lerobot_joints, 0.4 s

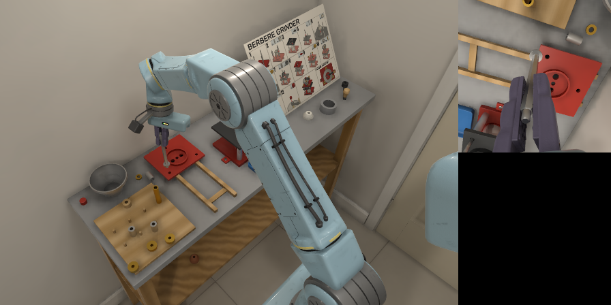R joints 5 43 1 76 -11 83 28, 640 -5 997, -12 22 -97, 88 48 0, 7. Torso joints 523. Base. Camera 19 331 1705, 49 -46 -74, -69 -73 0
{"j1.pos": 5.0, "j2.pos": 42.8, "j3.pos": 0.8, "j4.pos": 76.1, "j5.pos": -11.2, "j6.pos": 82.7, "j7.pos": 27.8, "grip.pos": 9, "t1.pos": 523.3, "forward.pos": 0.0, "left.pos": 0.0, "turn_left.pos": 0.0}

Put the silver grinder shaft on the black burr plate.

{"j1.pos": 13.5, "j2.pos": 41.6, "j3.pos": -0.3, "j4.pos": 74.6, "j5.pos": -14.6, "j6.pos": 88.6, "j7.pos": 17.4, "grip.pos": 0, "t1.pos": 523.3, "forward.pos": -0.1, "left.pos": 0.0, "turn_left.pos": 0.0}
